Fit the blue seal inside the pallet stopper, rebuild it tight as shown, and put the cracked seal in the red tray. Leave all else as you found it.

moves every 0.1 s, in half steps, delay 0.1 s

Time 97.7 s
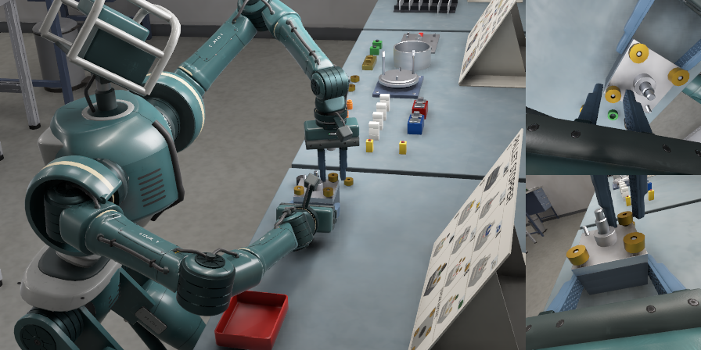C527 R514726655521529593597502477084e465693541 L523716665501600501400501498034e491637729

hold
hold
L500500500500504500500
L500500500500524500500
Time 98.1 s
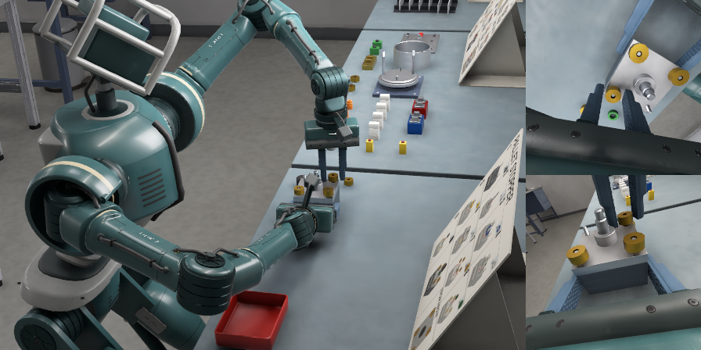C527 R514726655522529593597502477084e465693541 L523716665501600500400501499028e491637729

L500498500500550500500e506516510
L500498500500580500500
L500500500500602500500
L500500500500610500500
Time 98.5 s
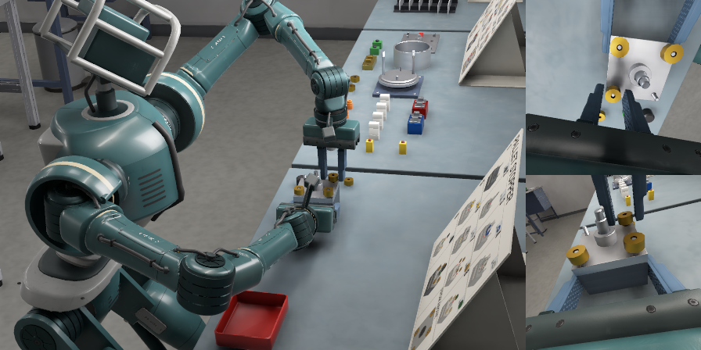C527 R514726655522529593597502477084e465693541 L523716665501600500415501553028e492641731

L500502500500614500500e512528513
L500500500500614500500
L500500500500612500500
L500500500500614500500
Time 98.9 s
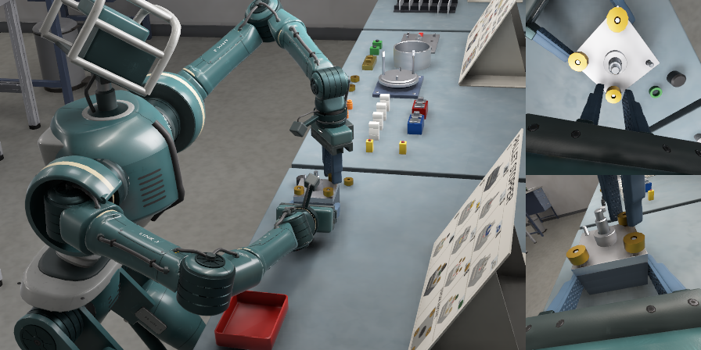C527 R514726655522529593597502477084e465693541 L523716666501600499486501599028e494646733

L500500500500614500500e510522507
L500502500500614500500
L500502500500614500500
L500500500500614500500e500502500
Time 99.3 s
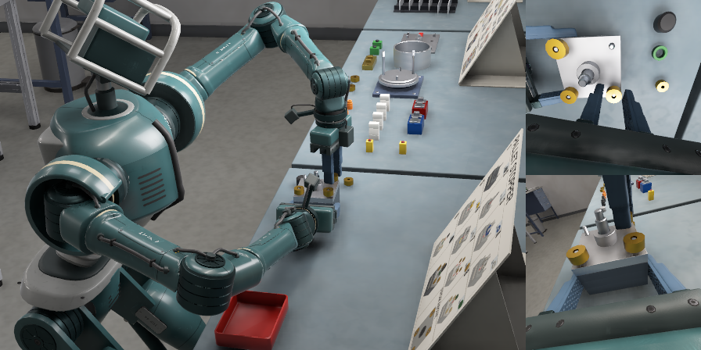C527 R514726655522529593597502477084e465693541 L524716667500600499567501574028e496650735

L500500500500614500500
L500500500500614500500
L500500500500614500500e499498497
L500500500500614500500
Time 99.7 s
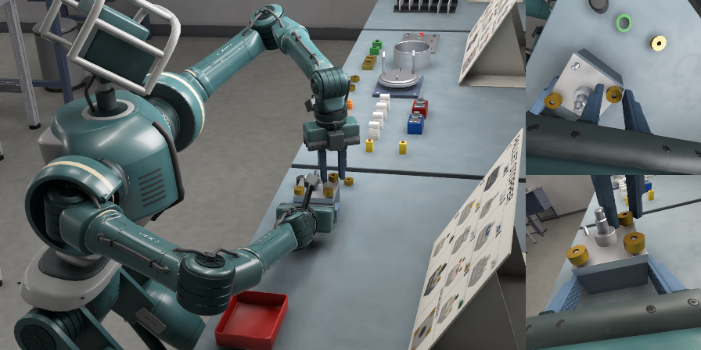C527 R514726655522529593597502477084e465693541 L525716666499600499600501496028e496651735

L500498500501614498500
L500500500500614500500e498496499
L500500500500614500500
L500500500500612500500
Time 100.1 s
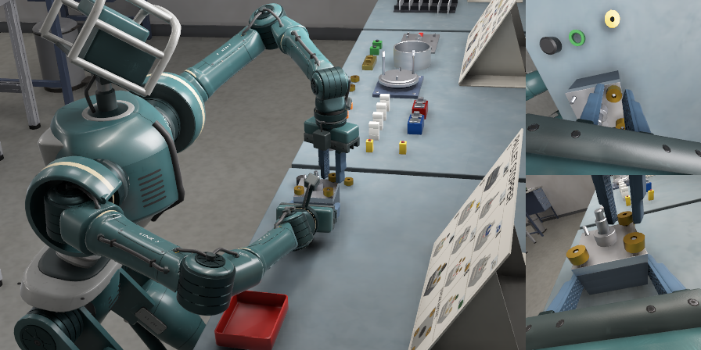C527 R514726655522529593597502477084e465693541 L525716666499600501561501421028e496651735

L500500500500614500500e500498500
L500498500500614500500
L500498500500610500500e498492499
L502502501500590500500
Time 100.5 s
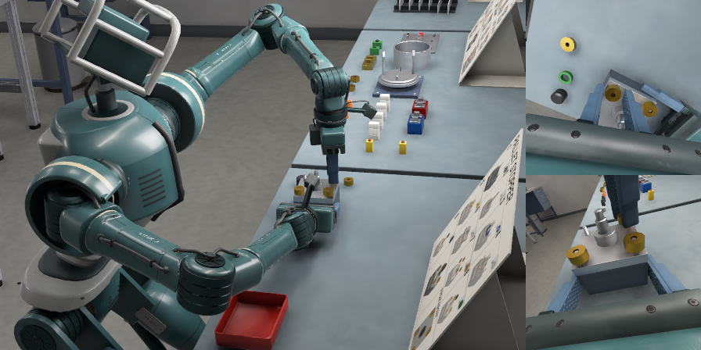C527 R514726655522529593597502477084e465693541 L525716665499600501481501402028e496650735

L500500500498566499500
L500500500500534500500
L500500500500510500472
hold
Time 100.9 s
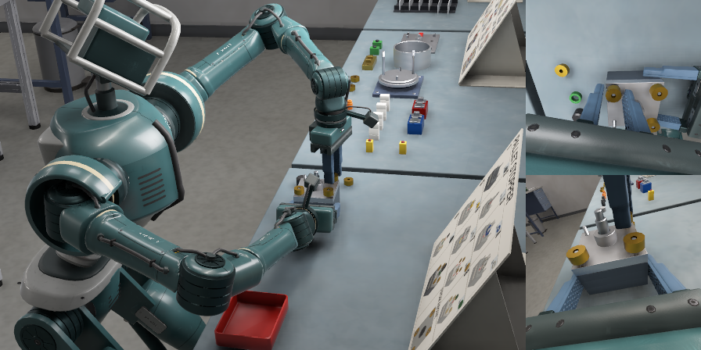C527 R514726655522529593597502477084e465693541 L524716665500600501451501413025e496651735

hold
hold
L500500500500496500500
L500500500500476500500
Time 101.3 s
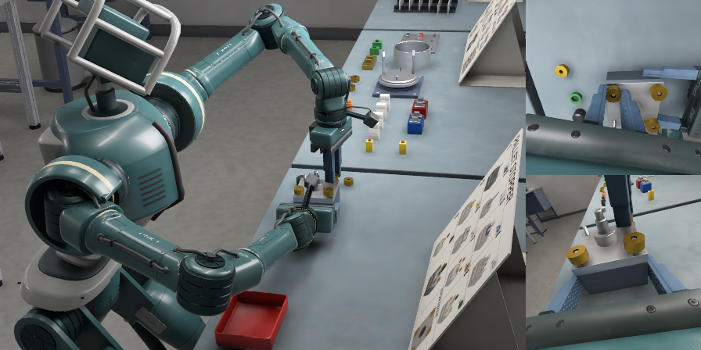C527 R514726655522529593597502477084e465693541 L525716665500600501453501412020e496651735

L500500500500450500500
L500500500500420500500
L500500500500398500500
L500500500500388500500
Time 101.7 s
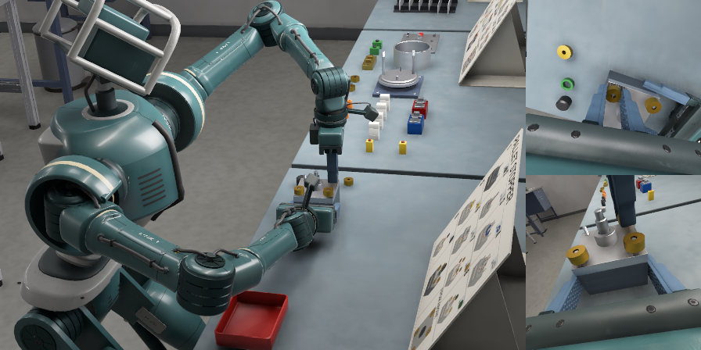C527 R514726655522529593597502477084e465693541 L525716665500600501508501400020e495648734

L498500499500386500500
L498500499500386500500
L498500499500386500500
L498500499500386500500
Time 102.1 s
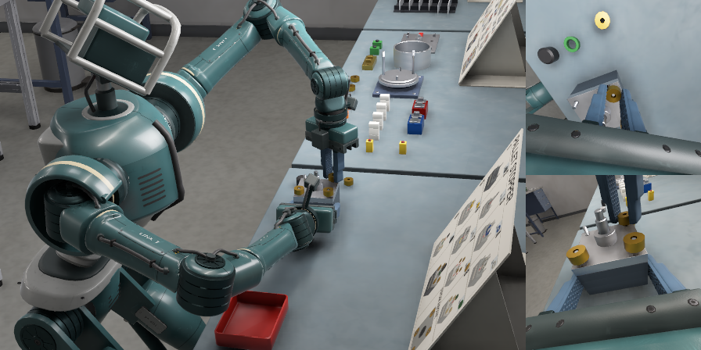C527 R514726655522529593597502477084e465693541 L525716666499600500582501442020e493642732

L498498499500388500500e495488493
L500498500500386500500e500502500
L500500500500386500500e500500500
L500500500500386500500e500500500
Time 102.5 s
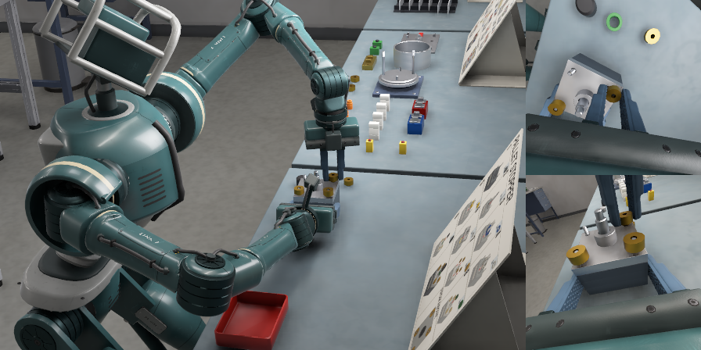C527 R514726655522529593597502477084e465693541 L525716667499600500597501524020e492641731

L500500500500386500500e500500500
L500500500500386500500e499502502
L498500499500384500500e501504503
L498498499500386500500e501502503
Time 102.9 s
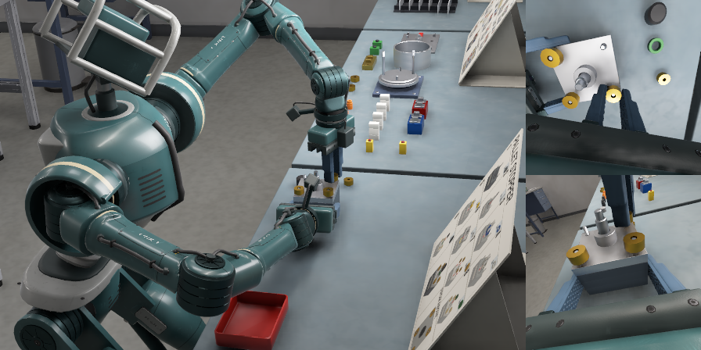C527 R514726655522529593597502477084e465693541 L524716667500600499543501590020e492641731

L498498499500386500500e501500503
L498498499500386500500e500498500
L498498499500386500500e500500500
L501498498500386500500e498498499
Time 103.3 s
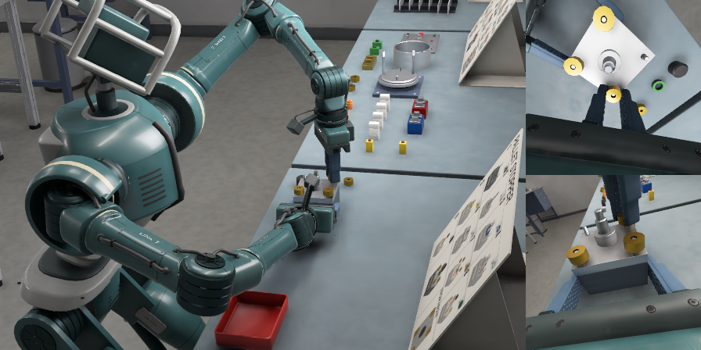C527 R514726655521529593597502477084e465693541 L523716666501600499459501591020e492641731

L501498498500386500500e500500500
L501498498500386500500e500498500
L501498498500390500500
L501498498500408500500
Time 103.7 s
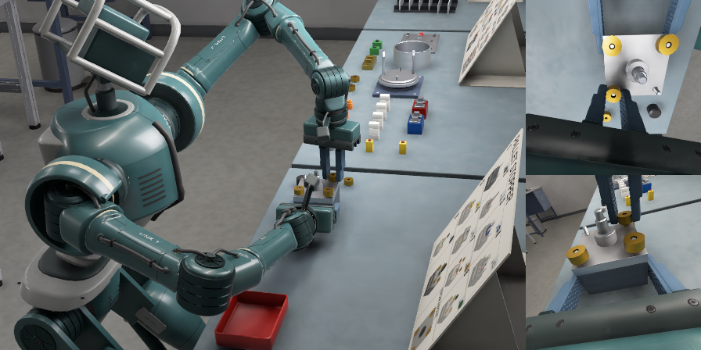C527 R514726655522529593597502477084e464693541 L523716665501600500404501529020e492640730

L501498498500434500500
L500498500500466500500
hold
hold
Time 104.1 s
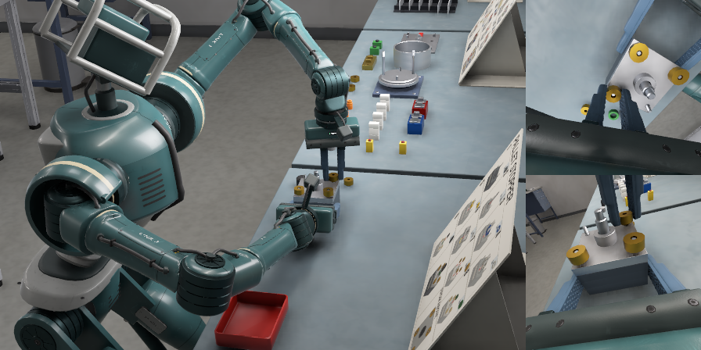C527 R514726655522529593597502477084e465693541 L524716665501600501400501498020e491637729

L501498498500500500500
hold
L500498500500500500514
L500498500500500500508
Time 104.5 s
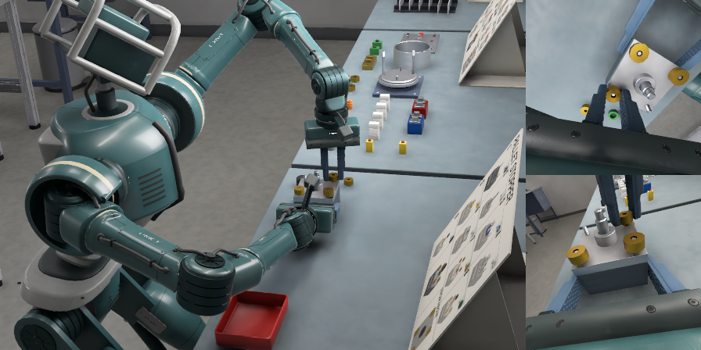C527 R514726655522529593597502477084e465693541 L524715665501600501400501498027e491637729

hold
hold
L498502499500514500500e504510506
L500500500500536500500
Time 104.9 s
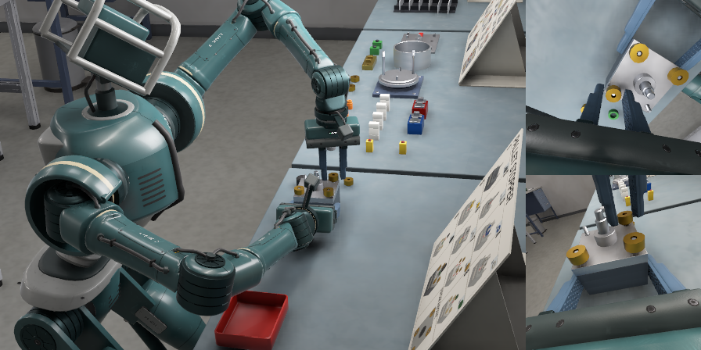C527 R514726655522529593597502477084e465693541 L524715665501600500400501502028e491638729

L499500502500564500500
L499500502500592500500
L500502500500610500500
L501500498500612500500e512528513
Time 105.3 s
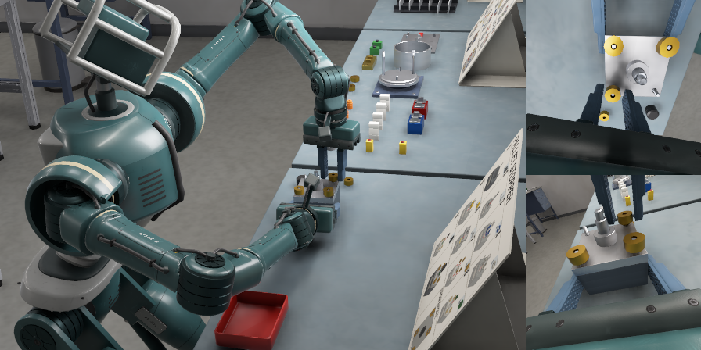C527 R514726655522529593597502477084e465693541 L523715666501600500422501562028e493642731

L500500500500614500500
L500500500500614500500
L498498499500614500500
L500500500500612500500e510522507
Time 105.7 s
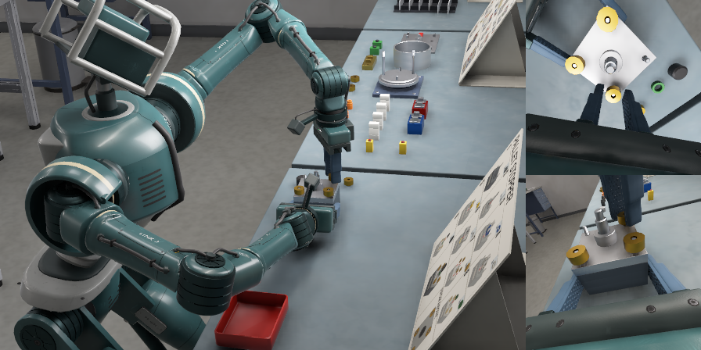C527 R514726655522529593597502477084e465693541 L523715666501600499497501600028e494647733

L500500500500614500500
L500500500500614500500
L498500499500614500500
L500500500500614500500e500502500
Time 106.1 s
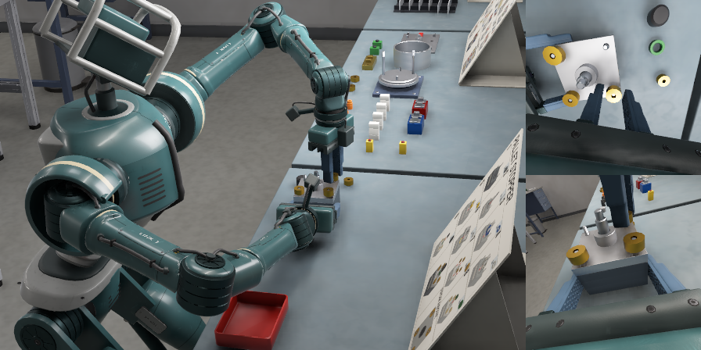C527 R514726655522529593597502477084e465693541 L524715666500600499575501566028e496650735

L502502501500614500500
L500500500500614500500e501498498
L500500500500612500500
L498500499501612498500
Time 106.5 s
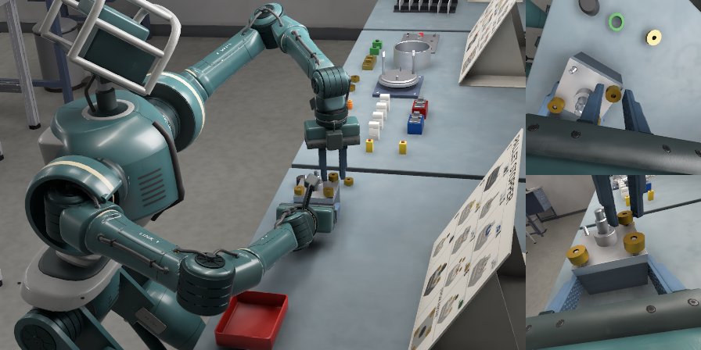C527 R514726655522529593597502477084e465693541 L525715666499600499599501485028e496650735

L500502500501614498500e499496497
L500500500500614500500
L500498500500614500500
L500500500500614500500e498498499
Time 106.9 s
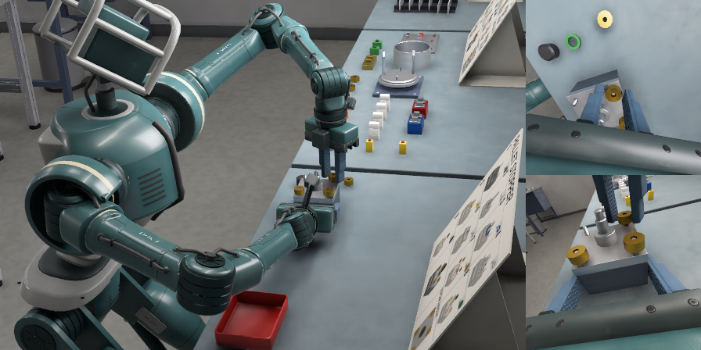C527 R514726655522529593597502477084e465693541 L525715665499600501553501415028e496651735

L500500500500616500500
L500500500500614500500e500500500
L499502502500602500500e496492498
L500500500500578500500
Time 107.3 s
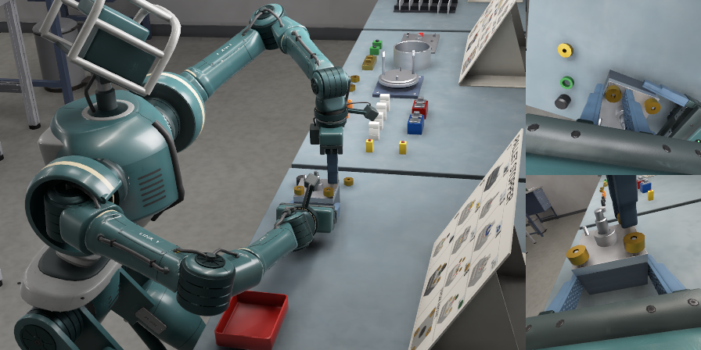C527 R514726655522529593597502477084e465693541 L525716665500600501472501404028e496650734

L501500498500548500500
L500500500500520500500
L500500500500504500472
hold
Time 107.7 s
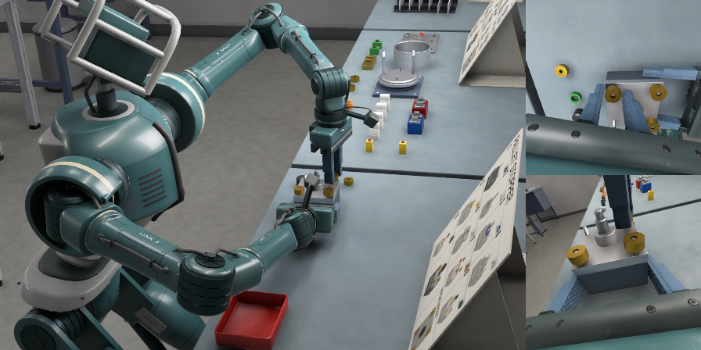C527 R514726655522529593597502477084e465693541 L525716665500600501452501412022e496650734

hold
L498500499
L498500499500488500500
L498500499500464500500
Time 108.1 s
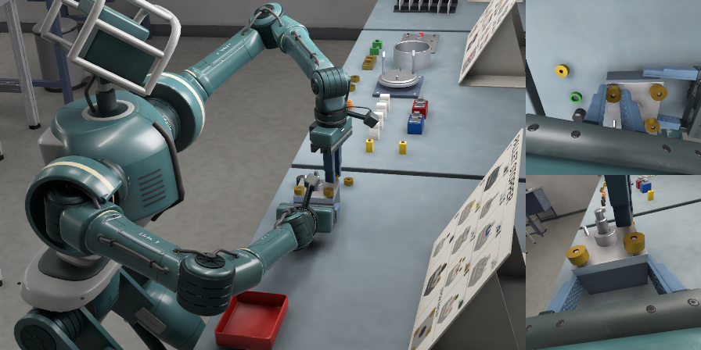C527 R514726655522529593597502477084e465693541 L525716665500600501455501411020e496650734

L500500500500434500500
L500498500500408500500
L500498500500392500500
L500498500500386500500e493484496
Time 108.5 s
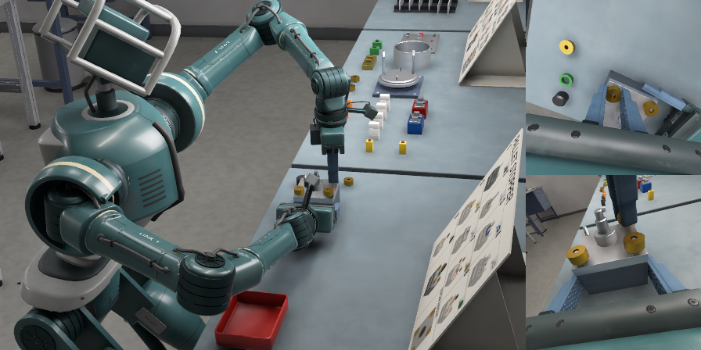C527 R514726655522529593597502477084e465693541 L525716665499600501518501402020e494646733

L498498499500384500500
L498498499500386500500
L498498499500386500500
L500498500500384500500
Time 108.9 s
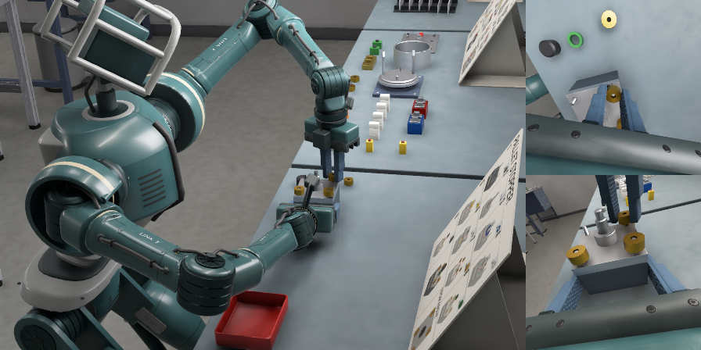C527 R514726655522529593597502477084e465693541 L525716666499600500587501451020e493642731

L500498500500386500500e497494496
L500498500500386500500
L500498500500386500500e502502501
L498498499500386500500e502502501
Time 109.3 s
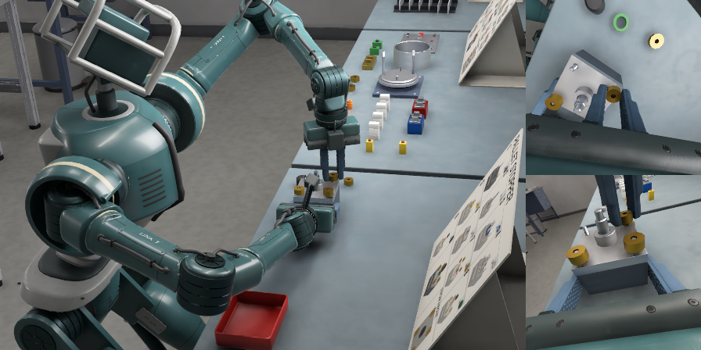C527 R514726655522529593597502477084e465693541 L525715667499600499594501535020e492641731

L500498500500386500500e502502501
L498498499500386500500e499498497
L500500500500384500500e499502502
L498500499500386500500e498498499
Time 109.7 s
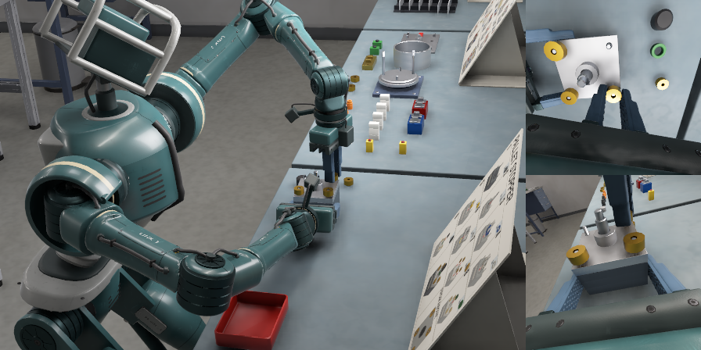C527 R514726655521529593597502477084e465693541 L524715667500600499533501594020e492641731

L498498499500386500500e501500503
L498498499500386500500e500500500
L498498499500386500500e501504503
L498498499500386500500
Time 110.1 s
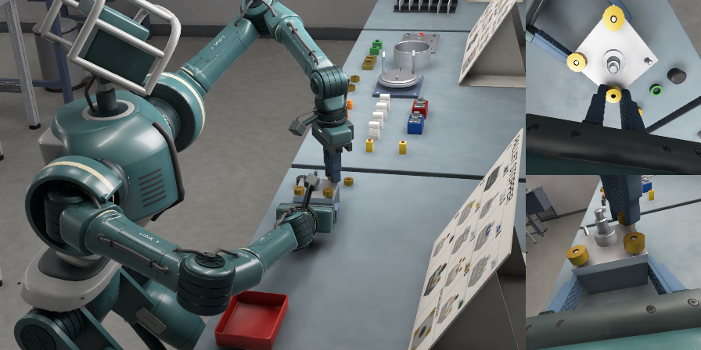C527 R514726655521529593597502477084e465693541 L523715666501600500449501586020e492641731

L500498500500386500500e502500501
L500498500500386500500
L500498500500400500500e494488495
L501498498500422500500
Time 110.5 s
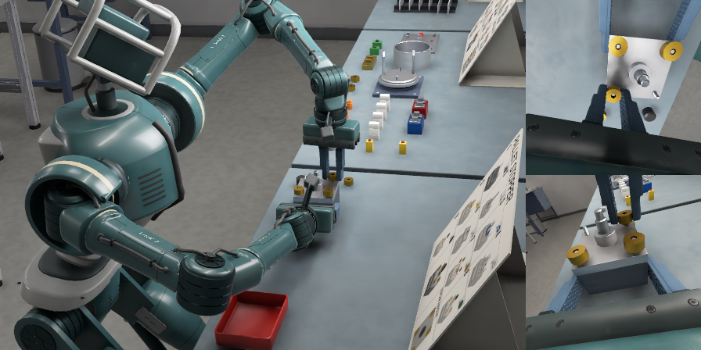C527 R514726655521529593597502477084e465693541 L523715665501600501402501521020e492639730

L500498500500450500500
L500498500500478500500
hold
hold
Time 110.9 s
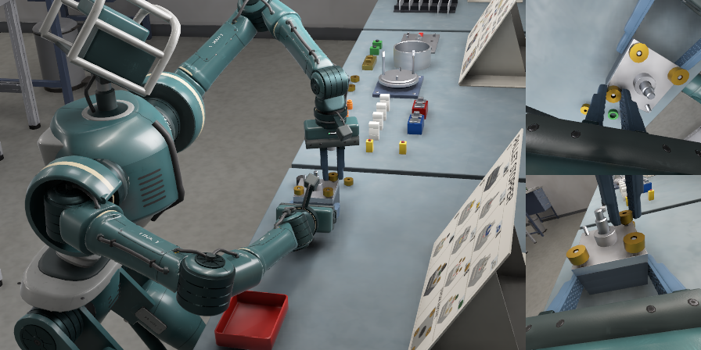C527 R514726655522529593597502477084e465693541 L523715665501600501400501498020e491638729

L501498498500500500514
L501498498500500500508
hold
hold
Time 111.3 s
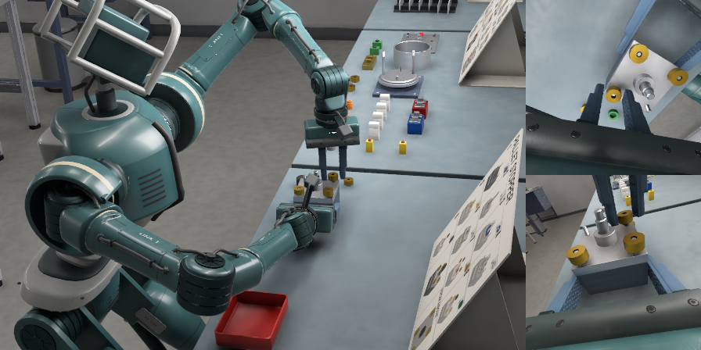C527 R514726655522529593597502477084e465693541 L524715665501600501400501498028e491638729

L499502502500504500500
L499500502500524500500
L500500500500550500500
L500500500500580500500
